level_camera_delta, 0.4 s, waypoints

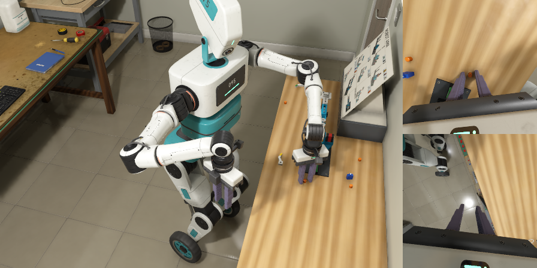R 31 1046 835, 0 100 0, 68 0 -74, 35. L 376 1245 1092, 0 100 0, -97 0 -23, 30. Base. Camera 2110, -3 67 74, 100 4 0

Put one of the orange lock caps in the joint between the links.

R500500500 L500500500500500500470 B500500500
